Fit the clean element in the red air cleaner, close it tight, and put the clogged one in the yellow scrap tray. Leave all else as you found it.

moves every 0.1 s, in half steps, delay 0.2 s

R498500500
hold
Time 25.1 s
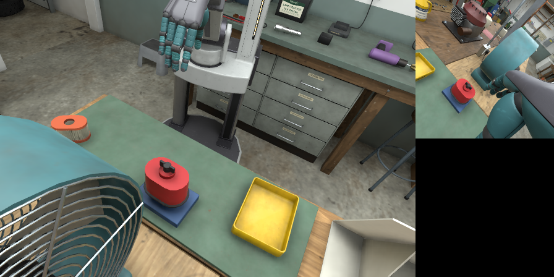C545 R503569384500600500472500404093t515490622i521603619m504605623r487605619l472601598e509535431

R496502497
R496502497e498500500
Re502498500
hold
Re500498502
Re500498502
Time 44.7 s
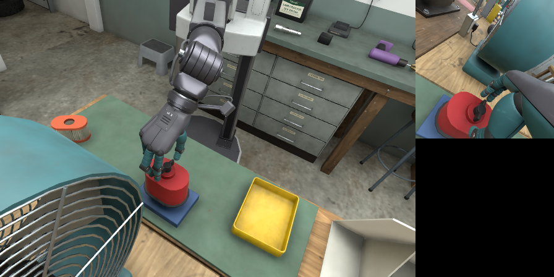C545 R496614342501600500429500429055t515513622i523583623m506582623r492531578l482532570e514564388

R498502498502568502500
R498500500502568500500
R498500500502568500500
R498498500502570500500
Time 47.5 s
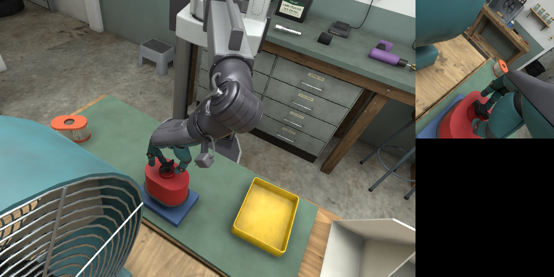C545 R497614342499600500406500534032t515526622i523584623m506561623r492531578l482532570e524564361

R496500501500464498500t500505500i500503500m500499500
R498500502500462500500t500505500i500503500m500501500
R496500499500462500500t500505500i500503500
R496500499500462500500t500500499m500499499
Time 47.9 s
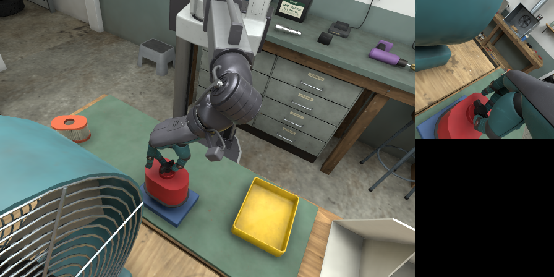C545 R496614342500600500400500510027t515532622i523588623m506559623r492531578l482532570e524564368

R496498499498462500500t500508497i500497501m500493498r500500498l500500499
R496498499498462500500t501516493i500492501m500489495r500499496l501500497
R496500501500462500500t502520492i500490501m499489495l502499496
R496500499500462500500t500512496i500497500m499493497r500499496l502499496
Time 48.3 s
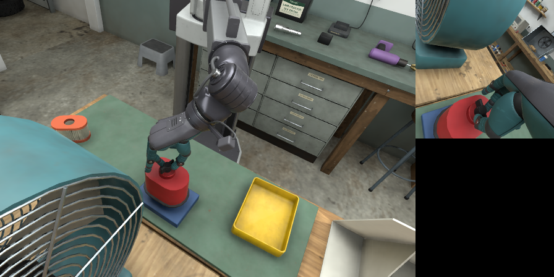C545 R496614342500600500401500485025t516533622i523588623m506558623r492531578l482532569e523564373

R496498499498462500500t500513495i500499500m499492497r500499496l501499496
R494498499498462500500t499515494i500499500m500491496r500499496l501499496
R494498499500462500500t498517493i500497500m500490495r500499496l501499496
R494498499500462498500t498520491i500496500m500490495r500499496l501500496
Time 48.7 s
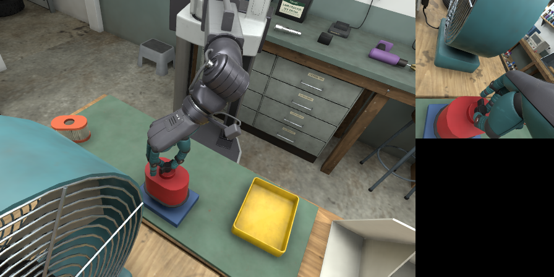C545 R496614342499600500411499455020t518534621i523582624m505556622r492530573l484530563e519564383

R494498499498462498500t497521491r500499496
R494498499498462500500t497521491i499497500m500488495r500499496
R494498499500462500500r500499496l500500498
R494498499500462500500r500500496
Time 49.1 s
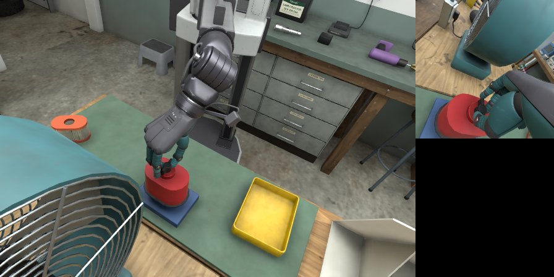C545 R496614342500600500426500432017t519535621i523578624m506556623r492529569l484530559e515564388

R494498497500462500500t497526490i500494499m499482493r500500496l500501499
R494498497498462498500
R494498497498462498500
R492500497500462500500t496526488i500495499r500500497
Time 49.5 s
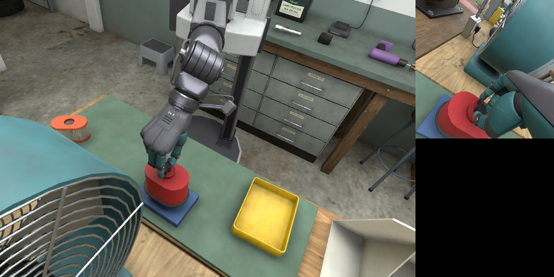C545 R496613342499600500448500415012t519536622i523574623m503552623r492528565l483531557e509564392

R495498495500462500500t495523490i500492499
R494498497500462498500i499489499m501495497
R494498497500462498500
R497498495500462498500m501493497
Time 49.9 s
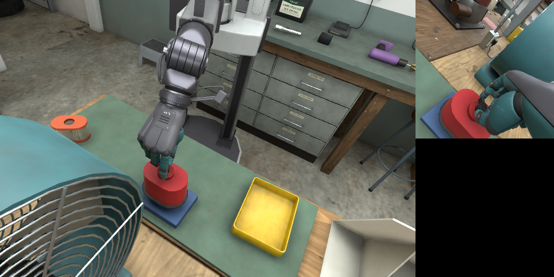C545 R496613342499600500470500405006t518539622i523577623m504545620r492528564l483531557e505564394

R499498496500462498500
R499498496500460498500
R501500496500460498500
R501500496500462498500t494523489
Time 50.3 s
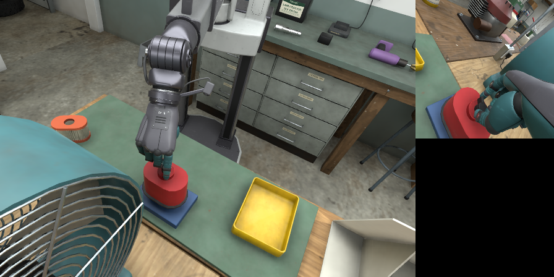C545 R495613342499600500501500400006t518539622i523577623m505544621r492528564l483531557e496564394

R501500496500462498500
R503500496500462498500
R503500496500462498500
R503500496500460498500
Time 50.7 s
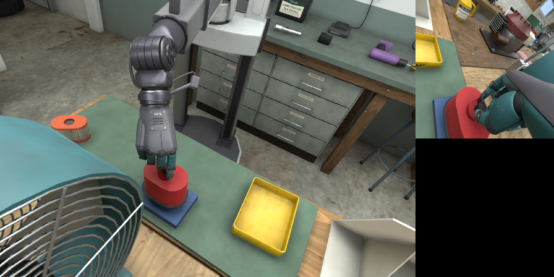C545 R495613342499600500528500404006t518539622i523576623m505544621r492528564l483531557e489564392

R503500496500460498500
R505500497500460498500t493523489i500490499
R505500497502462498500
R504500499502462498500
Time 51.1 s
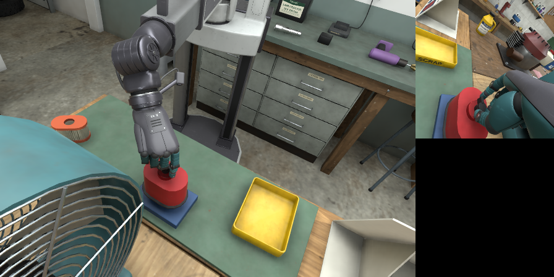C545 R495613342499600499554500416006t518539622i523576623m505544621r492528564l483531557e483564387

R504498499502460498500
R504498499500460498500
R506498499500460498500t492523489m500492495
R506498501502462498500
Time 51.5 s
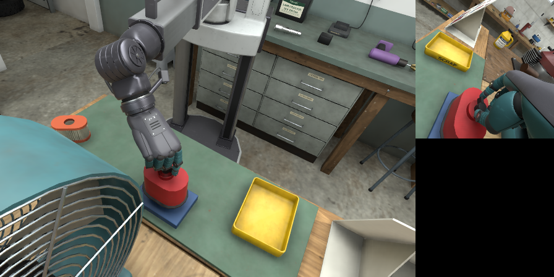C545 R494613341500600499575500433006t518539622i524576623m505545621r492528564l483531557e478564381

R506498501502462498500
R504498501502460498500
R506498501502464498500
R506498503502472500500
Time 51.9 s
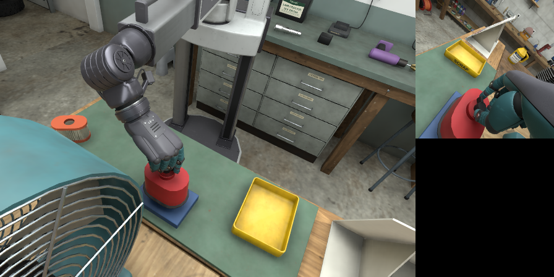C545 R495613341500600499590500456006t519539622i524576623m505545621r492528564l483531557e475563374

R506498503502484500500t490523488i500492499
hold
R503498505502498498500
hold
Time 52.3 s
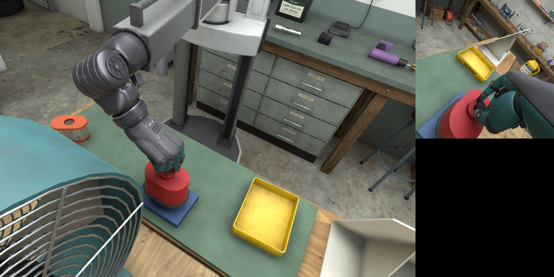C545 R495613341500600499595500468006t519539622i524575623m505545621r492528564l483531557e474563371

Rt492522489
Rt495510496i500497500m500496498r500500499l500500501
Rt500499500i500501500m500501500r500500499l500500499
Rr499500500l501500500
Rt499499500r499500500l501500500
Ri500501500m500502500r500500501l500500501
Rt499499500i500502500m500503501r501500500
Rt498494500i500506500m500509501r500500501l500500502
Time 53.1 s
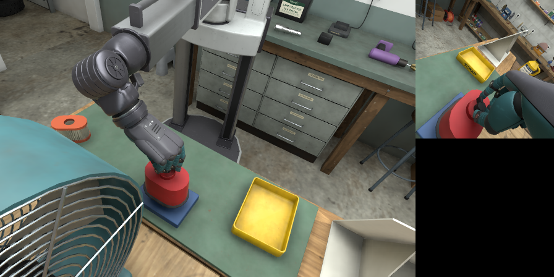C545 R495613341500600499595500468009t520537623i524578623m505546621r492528565l483531556e474563370

Rt496487499i500508500m500521502r499501506l500500502
Rt496483499i500509500m501528502l500500506
Rt497486499i500510499m501533501r500500506l500501510
Rt499489500i500510499m501534500r500502507l499501510
Rt499491500i500510498m501519500r500501503l500500506
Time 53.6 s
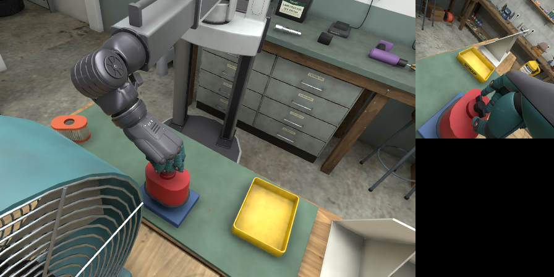C545 R495613341500600499595500469042t516522622i524588623m506570622r492529571l483531562e474563371

Ri500506499m500505502r500501503l500500504
Ri500502499m500497502r499501502l500501502
R500500498500506500500i500499500m500495501l500501502
R502502498500518500500i500498501l500501502
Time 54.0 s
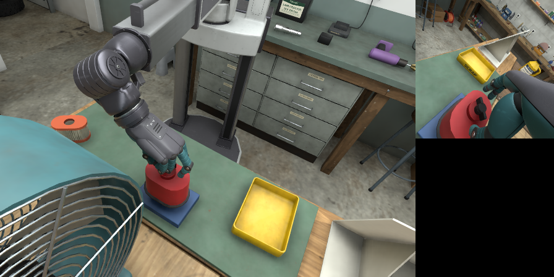C545 R495613341500600500595500469063t515513622i524597621m506586622r492530577l482531569e475563371

R502504500500536500500i500498501
R500502500500554500500i500497501
R498500500500566500500
R498498502500570500500i500497500
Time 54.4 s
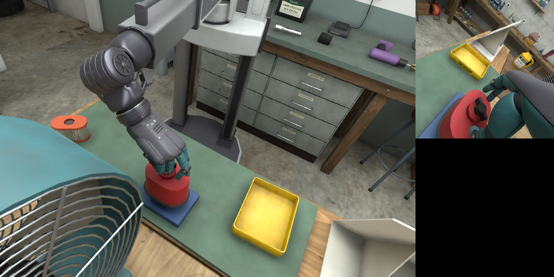C545 R496614341500600500585500447061t515513622i524594622m506583622r491531578l482532570e477564377

R498498502500570500500i500497500
R498498500498570500500
R498500500498570500500i500498501
R500500500500570502500i500498501
